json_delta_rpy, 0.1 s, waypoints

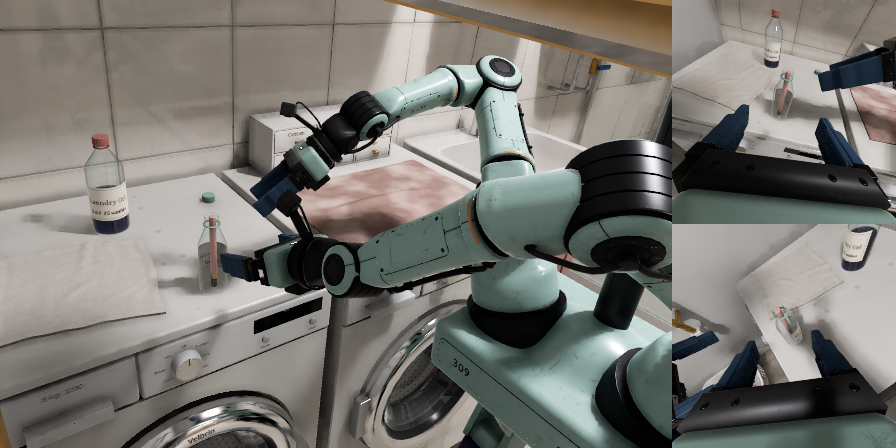R 254 -470 173, 73 -22 -64, -40 -90 -15, 74. L 322 -357 146, 8 -92 -38, -100 -9 0, 94. Camera 660 251 582, -55 -69 -48, -81 58 9

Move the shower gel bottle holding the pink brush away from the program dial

{"right": {"position": {"x": 1.6, "y": -1.2, "z": -6.0}, "rotation": {"roll": -7.4, "pitch": 2.6, "yaw": 4.7}}, "left": {"position": {"x": 0.1, "y": -0.4, "z": 0.2}, "rotation": {"roll": 0.0, "pitch": -0.3, "yaw": -0.2}}}
